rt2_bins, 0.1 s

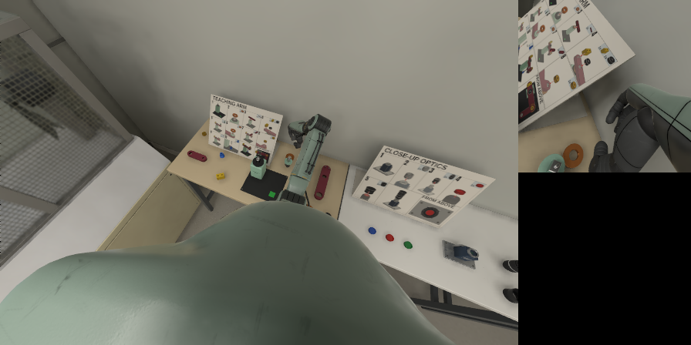R 737 5 144, 0 0 -100, 85 53 0, 21, tips 22 28 130, 22 85 131, 8 52 90, -13 48 80. Base. Head 16 60. Camera 94 18 873, 48 13 -87, 27 -96 0

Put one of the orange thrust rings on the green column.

0 128 128 128 128 128 128 185 128 128 128 128 128 128 128 128 128 128 128 128 128 128 128 128 128
